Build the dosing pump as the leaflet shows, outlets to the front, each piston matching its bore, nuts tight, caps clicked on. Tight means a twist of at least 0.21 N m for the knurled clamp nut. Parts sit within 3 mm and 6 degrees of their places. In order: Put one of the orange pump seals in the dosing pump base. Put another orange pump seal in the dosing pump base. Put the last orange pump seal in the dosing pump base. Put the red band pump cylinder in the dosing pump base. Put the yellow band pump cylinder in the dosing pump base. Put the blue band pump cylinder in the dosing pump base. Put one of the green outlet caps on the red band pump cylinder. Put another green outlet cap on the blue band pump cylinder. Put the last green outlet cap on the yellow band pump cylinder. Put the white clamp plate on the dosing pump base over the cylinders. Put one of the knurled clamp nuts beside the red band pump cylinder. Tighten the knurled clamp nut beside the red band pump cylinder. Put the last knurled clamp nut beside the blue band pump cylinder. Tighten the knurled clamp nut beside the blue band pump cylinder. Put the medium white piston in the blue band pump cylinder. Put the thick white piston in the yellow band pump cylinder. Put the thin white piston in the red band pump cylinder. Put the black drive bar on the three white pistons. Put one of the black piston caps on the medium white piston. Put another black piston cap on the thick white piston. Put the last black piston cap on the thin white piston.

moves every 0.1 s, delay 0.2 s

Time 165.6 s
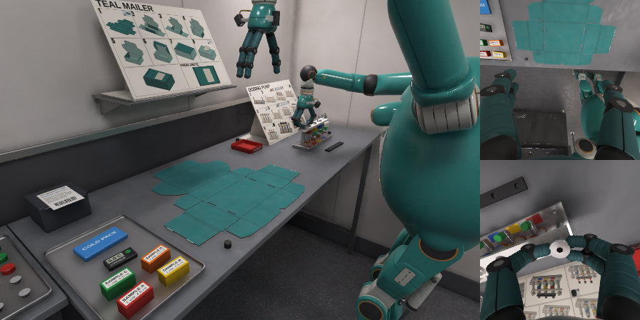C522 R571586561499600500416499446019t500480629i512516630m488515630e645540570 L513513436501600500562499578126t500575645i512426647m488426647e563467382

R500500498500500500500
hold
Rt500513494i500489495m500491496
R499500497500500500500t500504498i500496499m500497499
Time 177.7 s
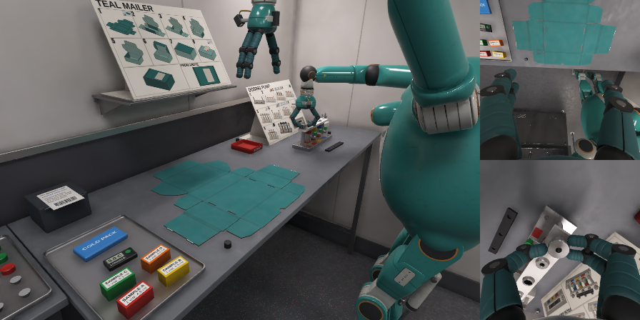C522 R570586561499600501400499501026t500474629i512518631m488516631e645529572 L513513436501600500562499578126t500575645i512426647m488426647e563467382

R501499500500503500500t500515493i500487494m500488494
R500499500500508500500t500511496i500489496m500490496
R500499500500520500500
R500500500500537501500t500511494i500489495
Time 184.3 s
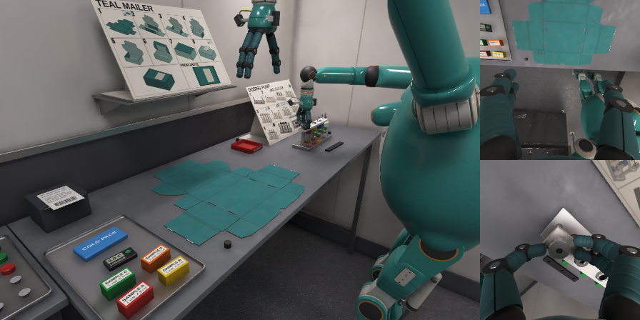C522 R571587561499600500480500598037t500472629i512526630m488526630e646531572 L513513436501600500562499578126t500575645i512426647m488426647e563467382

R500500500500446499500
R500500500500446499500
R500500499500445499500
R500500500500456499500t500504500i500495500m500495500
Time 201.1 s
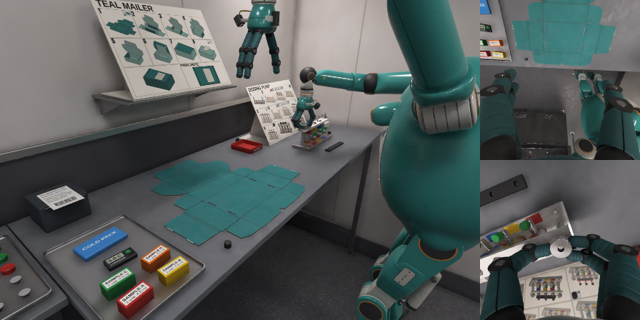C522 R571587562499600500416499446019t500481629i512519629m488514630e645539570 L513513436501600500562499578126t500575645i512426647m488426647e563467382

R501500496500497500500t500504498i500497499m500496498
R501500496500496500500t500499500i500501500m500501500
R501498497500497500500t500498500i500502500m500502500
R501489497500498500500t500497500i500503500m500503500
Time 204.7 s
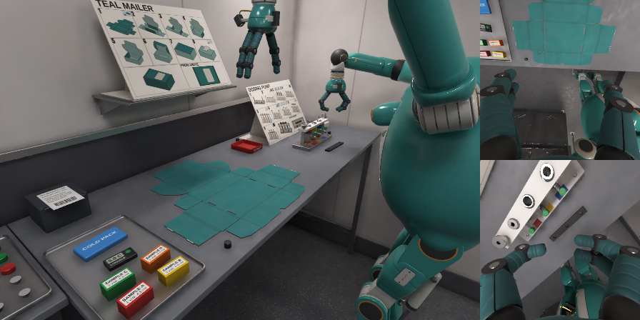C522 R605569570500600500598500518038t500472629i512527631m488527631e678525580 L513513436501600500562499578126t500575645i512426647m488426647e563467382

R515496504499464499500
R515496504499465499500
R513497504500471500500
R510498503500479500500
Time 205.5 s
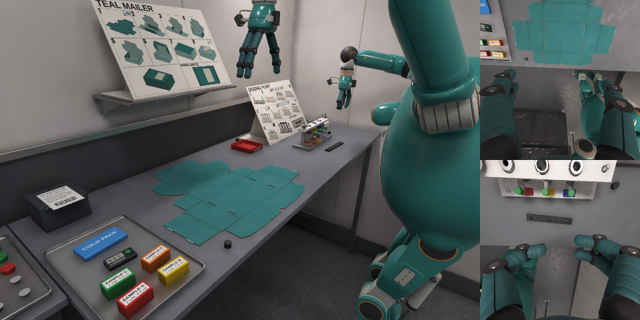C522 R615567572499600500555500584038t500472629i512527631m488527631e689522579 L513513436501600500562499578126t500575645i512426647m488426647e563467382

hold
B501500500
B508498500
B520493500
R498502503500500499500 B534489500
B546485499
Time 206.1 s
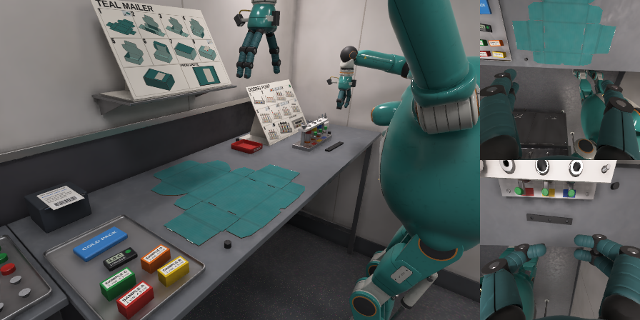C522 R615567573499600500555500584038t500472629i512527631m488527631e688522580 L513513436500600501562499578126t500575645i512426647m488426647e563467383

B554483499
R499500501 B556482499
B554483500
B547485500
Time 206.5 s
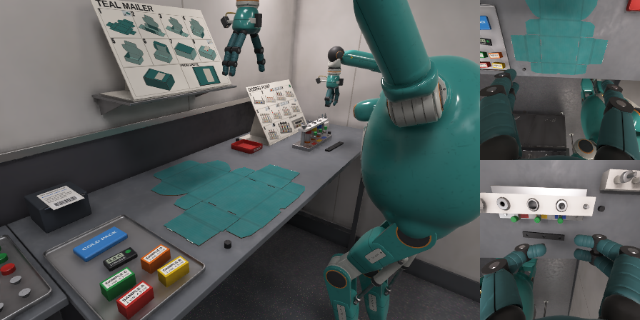C522 R606567587500600500555500583038t500472629i512527631m488527631e678522596 L504513450500600501562499578126t500575645i512426647m488426647e552467399

B537488500
B523492500
B509497500
hold
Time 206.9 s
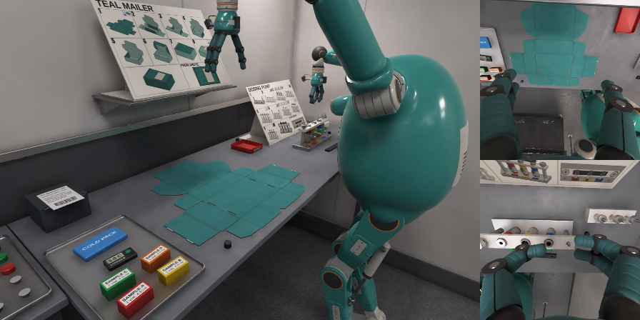C522 R592567609500600500555500583038t500472629i512527631m488527631e666522614 L489513472501600500562499578126t500575645i512426647m488426647e540467418

hold
hold
hold
hold
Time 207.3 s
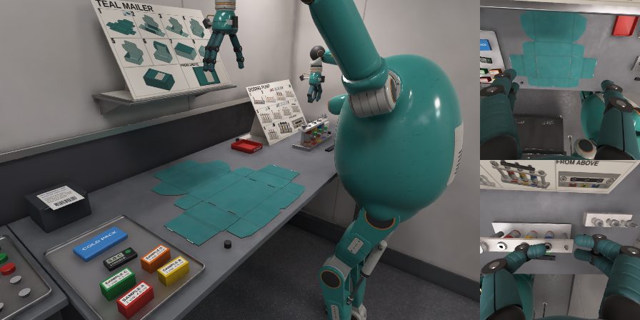C522 R591567609500600500555500583038t500472629i512527631m488527631e664522616 L488513472500600501562499578126t500575645i512426647m488426647e538467420

hold
hold
hold
hold
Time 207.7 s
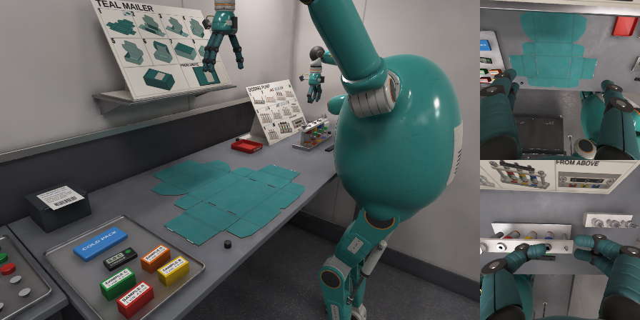C522 R591567610500600500555500583038t500472629i512527631m488527631e664522616 L488513473501600500562499578126t500575645i512426647m488426647e538467420

R503504513500495500500
R506509526500490500500
R509515535500486500500
R510518540500484500500
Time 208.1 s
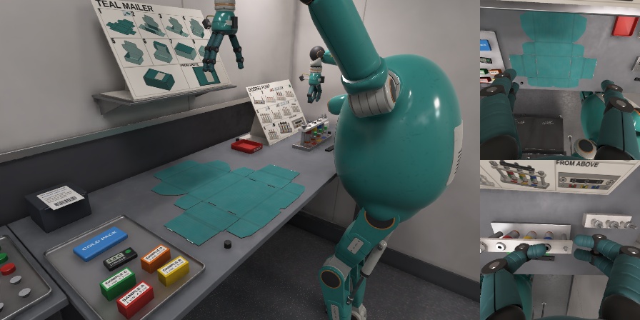C522 R591567610500600500554500584038t500472629i512527631m488527631e665522616 L488513473501600500562499578126t500575645i512426647m488426647e538467420

R510519543500483500500
R510519543500483500500
R510520543500483500500
R510520543500483500500
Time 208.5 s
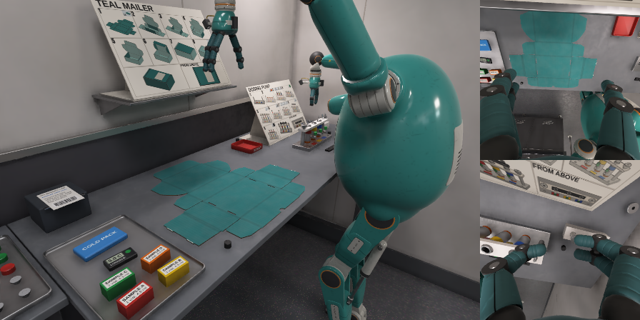C522 R595575629500600500532500595038t500472629i512527631m488527631e669525616 L488513473501600500562499578126t500575645i512426647m488426647e538467420

R510519542500483500500
R510519542501483500500
R510519543501483500500
R509519542500483500500
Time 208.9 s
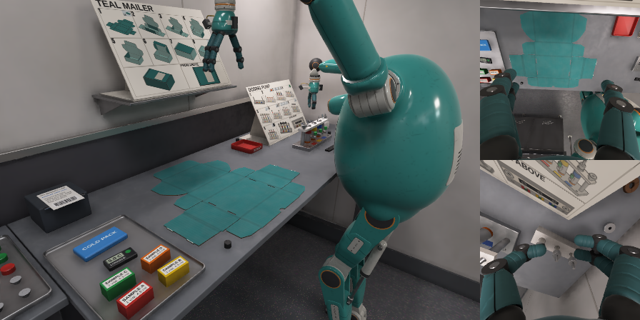C522 R599582645500600499511501599038t500472629i512527631m488527631e668528616 L488513473501600500562499578126t500575645i512426647m488426647e538467420

R509518542500483500500
R509519539501484500500
R506520527501489500500
R502518515501494500500
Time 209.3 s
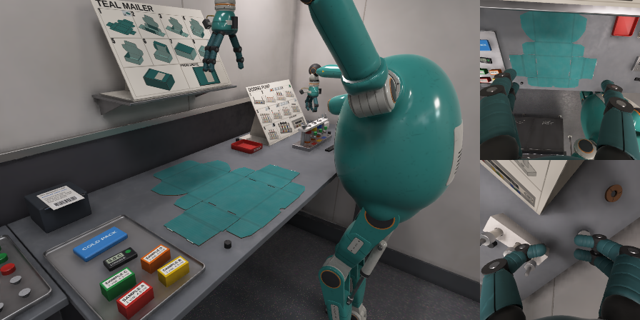C522 R604592666500600499483501598038t500472629i512527631m488527631e660532616 L488513473501600500562499578126t500575645i512426647m488426647e538467420

R500511506
hold
hold
hold
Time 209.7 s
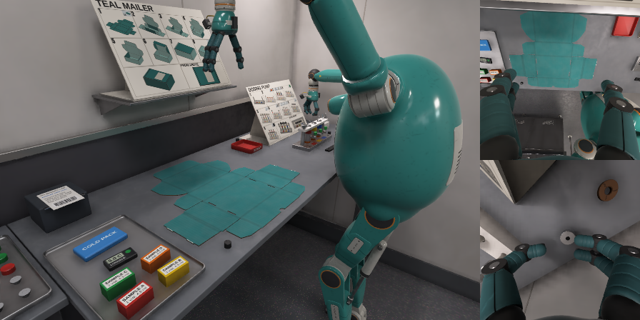C522 R606599674500600500472500596038t500472629i512527631m488527631e653536616 L488513473501600500562499578126t500575645i512426647m488426647e538467420

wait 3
R500500500
hold
hold
R501508508
R502516514
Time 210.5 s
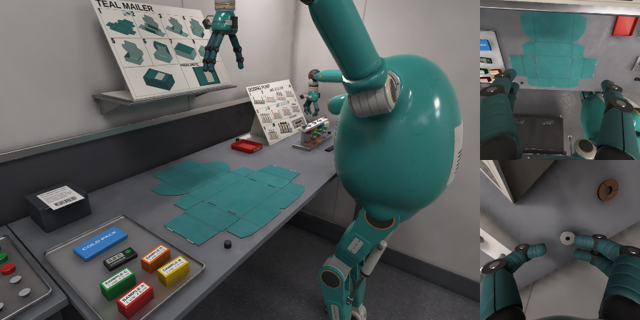C522 R606599674500600500472500596038t500472629i512527631m488527631e654536616 L488513473501600500562499578126t500575645i512426647m488426647e538467420

R501521510
R501520504
R501518501500499500500
R500515500t500504500i500496500m500496500
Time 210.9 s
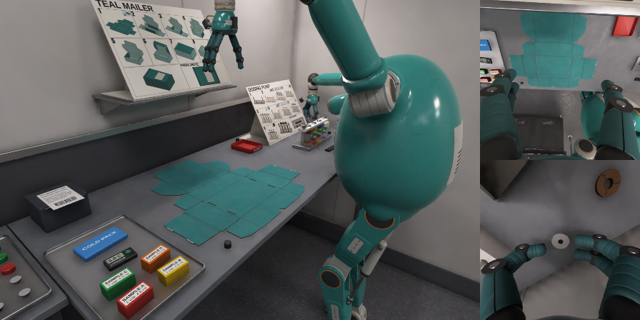C522 R606606678500600500472500596038t500472629i512527631m488527631e647538615 L488513473501600500562499578126t500575645i512426647m488426647e538467420

R499509500i500495500m500495500
R500504500t500504500i500495500m500495500
Rt500503500i500495500m500495500
Ri500495500m500495500
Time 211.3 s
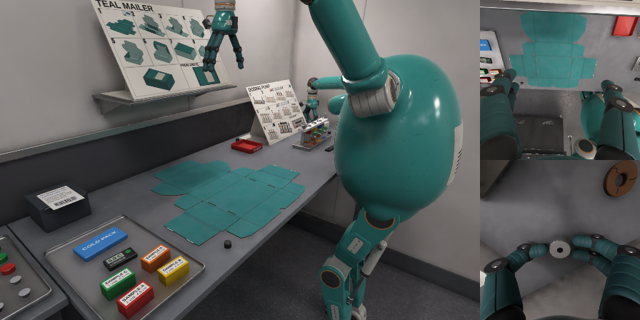C522 R606611678500600500471500596032t500475629i512524631m488524631e645541615 L488513473501600500562499578126t500575645i512426647m488426647e538467420

Rt500502500i500495500m500495500
Rt500503500i500495500m500495500
Rt500501500i500495500m500495500
Rt500502499i500498499m500498499
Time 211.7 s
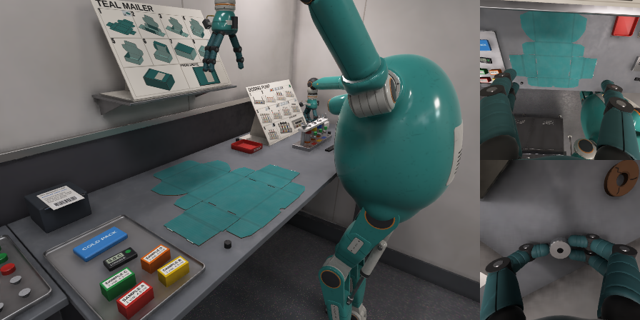C522 R606612678500600500471500596024t500477629i512519631m488519631e645542615 L488513473501600500562499578126t500575645i512426647m488426647e538467420

Rt500509495i500493496m500493496
Rt500516491i500489493m500488493
Rt500516491i500487493m500487493
Rt500517491i500486493m500485493
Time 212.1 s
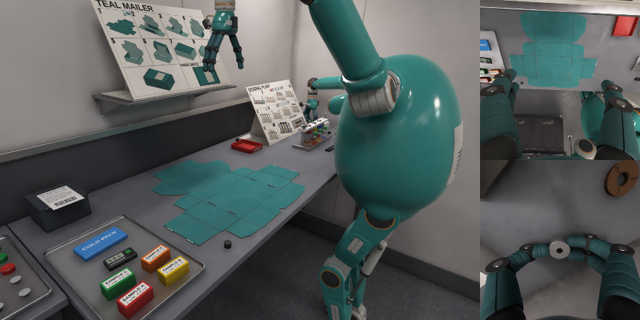C522 R606612678500600500471500596021t500479629i512517630m488517630e645542615 L488513473501600500562499578126t500575645i512426647m488426647e538467420

R500494500t500516492
R500483499
R499475495500501500500i500486493
R499473489500502500500
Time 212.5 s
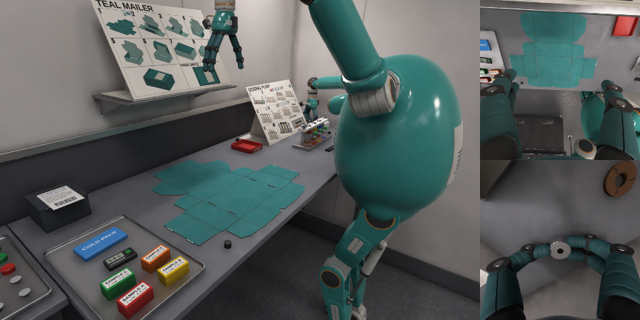C522 R606610678500600500471500596019t500480628i512516630m488516630e645541615 L488513473501600500562499578126t500575645i512426647m488426647e538467420

R497474478500503500500
R495474466500505500500
R494474458500506500500
R494475455499506500500
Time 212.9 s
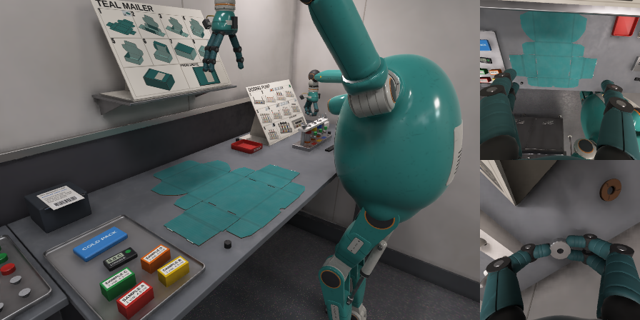C522 R605598671500600501475499597019t500480628i512516630m488516630e655536616 L488513473501600500562499578126t500575645i512426647m488426647e538467420

R493475456499506500500
R492475456499506500500
R492475456500506501500
R492475455500506501500
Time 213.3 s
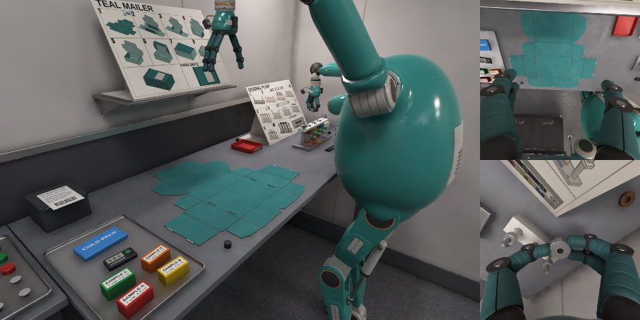C522 R602587652500600501483499599019t500480628i512516630m488516630e668530616 L488513473501600500562499578126t500575645i512426647m488426647e538467420

R493475456499506500500
R492474456499506500500
R493477461499505500500
R494482468499504500500
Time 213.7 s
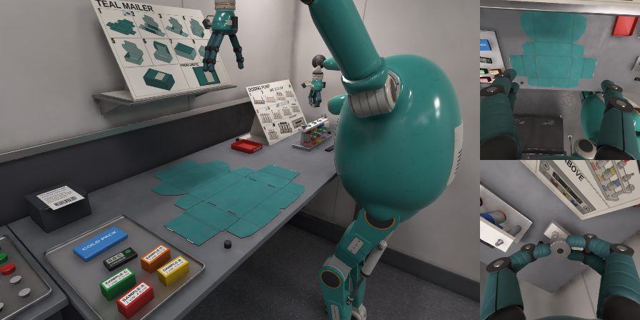C522 R599576632500600501492499600019t500480628i512516630m488516630e672524615 L488513473501600500562499578126t500575645i512426647m488426647e538467420

R496488479499503500500
hold
hold
R500500500
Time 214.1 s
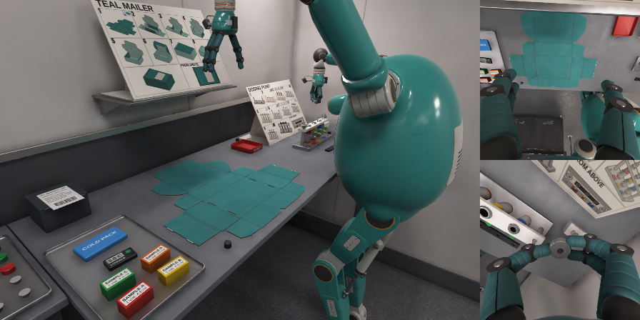C522 R597570620500600501497499600019t500480628i512516630m488516630e672522615 L488513473501600500562499578126t500575645i512426647m488426647e538467420

hold
B496501500
B484505499
B469509499
B459512499
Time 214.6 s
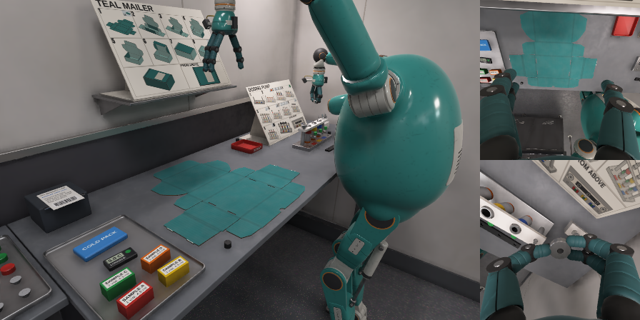C522 R597570620500600500497500600019t500480628i512516630m488516630e672522615 L488513473501600500562499578126t500575645i512426647m488426647e539467419

B457513499
B465510498
R498503503500500500500 B481506499
hold
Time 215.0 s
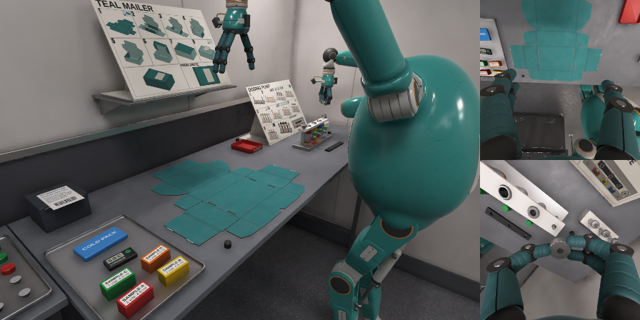C522 R608569606500600500498500600019t500480628i512516630m488516630e682521601 L498513459500600501563499578126t500575645i512426647m488426647e548467406

hold
hold
hold
hold
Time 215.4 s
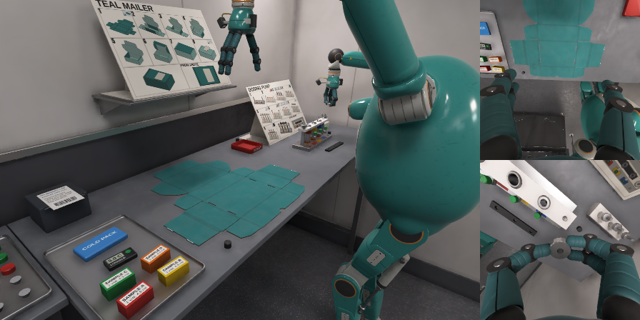C522 R611570602500600500498500600019t500480628i512516630m488516630e685522597 L501513456501600500563499578126t500575645i512426647m488426647e550467402

hold
hold
hold
hold
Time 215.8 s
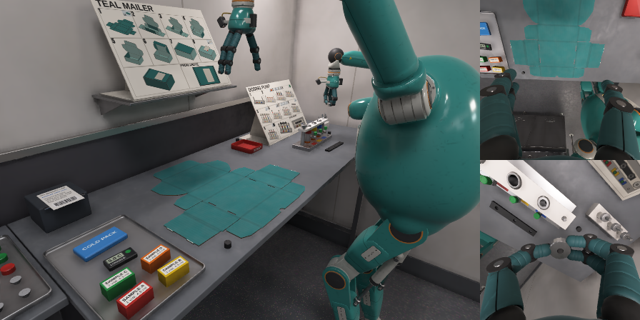C522 R611569603500600500498500600019t500480628i512516630m488516630e685521597 L500513456500600501563499578126t500575645i512426647m488426647e550467402

R500500500
R495505501
R489511503
R488513504
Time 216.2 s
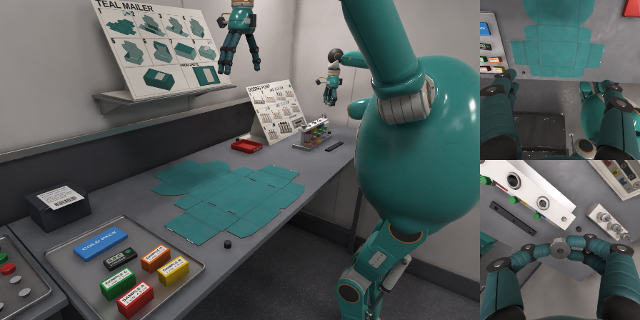C522 R610570603500600500498500600019t500480628i512516630m488516630e685522597 L500513456501600500563499578126t500575645i512426647m488426647e550467402

R490511503
R495506501
hold
R500500500
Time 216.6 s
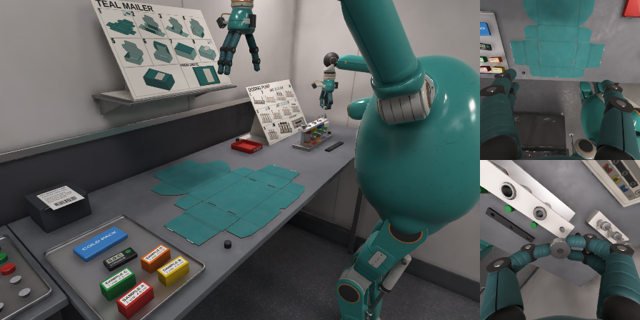C522 R606575604500600500498500600019t500480628i512516630m488516630e681525598 L500513456501600500563499578126t500575645i512426647m488426647e550467402

hold
hold
R500507502500501499500
R499513503
R498515503500500499500i500486494m500485492
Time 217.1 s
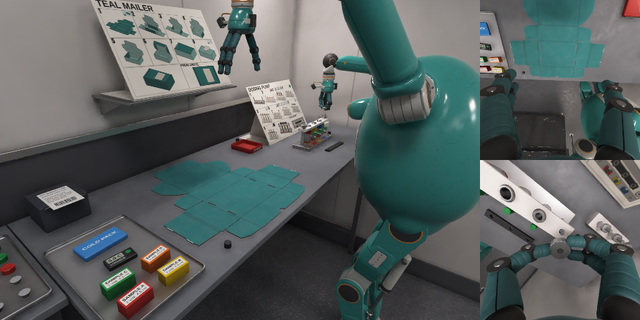C522 R605575604500600500498500600019t500480628i512516630m488516630e680525598 L500513456501600500563499578126t500575645i512426647m488426647e550467402

R498513503501499499500
R499512501
R500510500
R501509500
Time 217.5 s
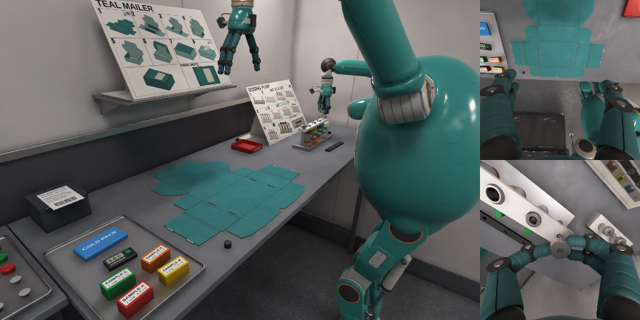C522 R605581605501600500498500600019t500480628i512516630m488516630e679528598 L500513456501600500563499578126t500575645i512426647m488426647e550467402

R500509500
R500506500
hold
hold
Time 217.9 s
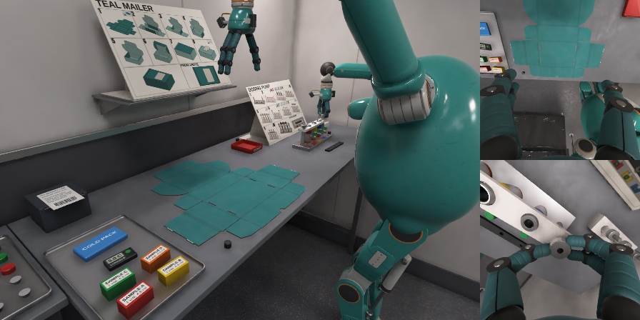C522 R605585605502600501498499600019t500480628i512516631m488516630e679530598 L500513456501600500563499578126t500575645i512426647m488426647e550467402

hold
hold
R500503500
R500504501
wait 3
R500503500500505500500
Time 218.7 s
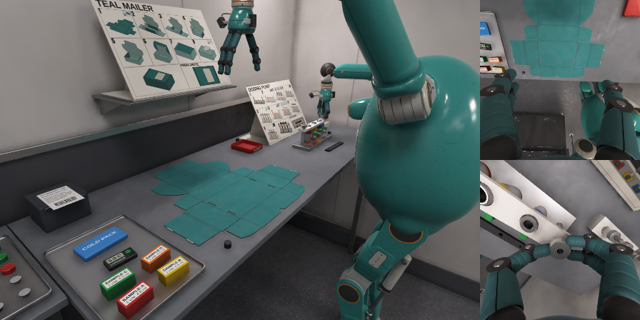C522 R605586605501600501498499600019t500480628i512516630m488516630e679530598 L500513456501600500563499578126t500575645i512426647m488426647e550467402

R500503500500513500500
R500502501500529500500
R500502501501544500500
R500502500501551500500
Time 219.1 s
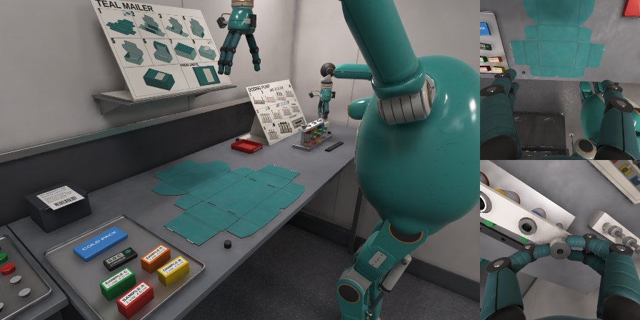C522 R605586605501600501512499599019t500480628i512516630m488516630e679530598 L500513456501600500563499578126t500575645i512426647m488426647e550467402

R500502500502552501500
R500502500502553501500
R500502500501553501500
R500502500501553501500
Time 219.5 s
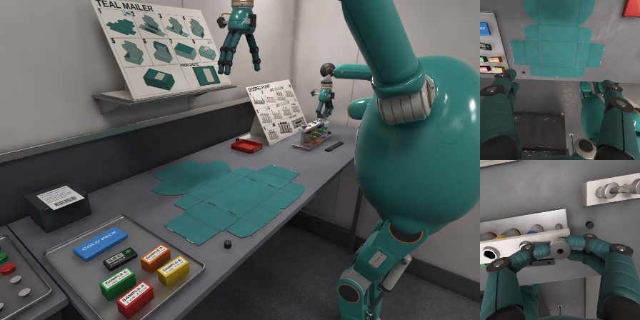C522 R605586605501600501576498565019t500480628i512516630m488516630e679531598 L500513456501600500563499578126t500575645i512426647m488426647e550467402

R500502500501553501500
R500502500502553500500
R500502500502553500500
R500501500501553501500
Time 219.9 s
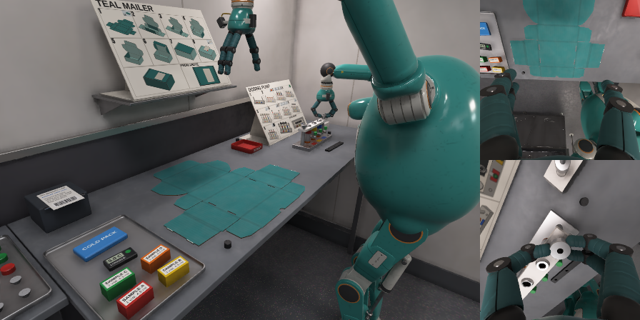C522 R605586605501600501600499492019t500480628i512516630m488516630e679531598 L500513456501600500563499578126t500575645i512426647m488426647e550467402

R500501500501553501500
R500501500501553501500
R500501500502552501500e499498500
R499501500502552501500
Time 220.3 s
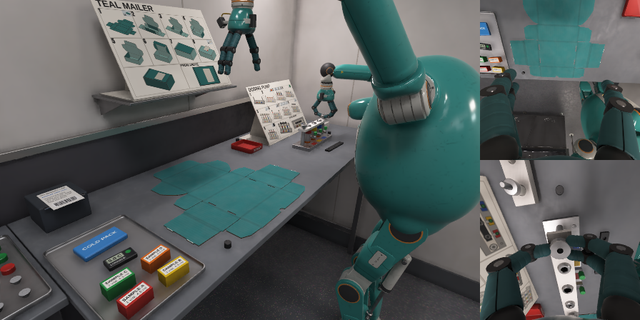C522 R605586605502600501565499424019t500480628i512516630m488516630e679532598 L500513456501600500563499578126t500575645i512426647m488426647e550467402

R499501500501553501500
R500501500501553501500
R500501500502552500500
R499501500502552500500
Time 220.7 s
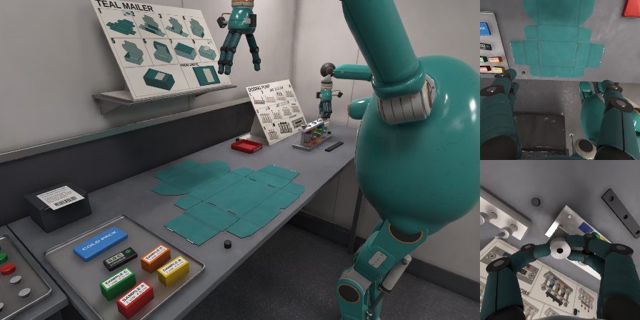C522 R605586605501600500493501400019t500480629i512516630m488516630e679532598 L500513456501600500563499578126t500575645i512426647m488426647e550467402

R499501500502552501500
R500500501502552501500
R500500501501550501500
R500500501501537501500
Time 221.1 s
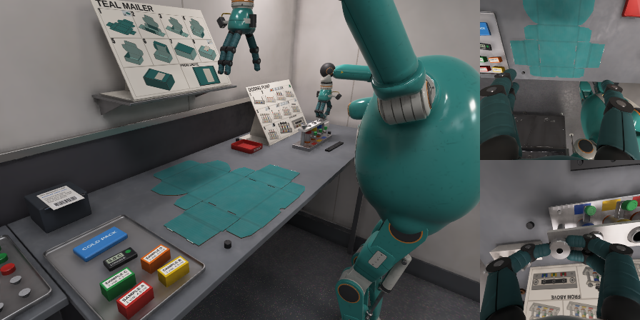C522 R605586605502600501425502434019t500480629i512516630m488516630e679532598 L500513456501600500563499578126t500575645i512426647m488426647e550467402

R500500500501521500500
R500500500501509500500
hold
hold
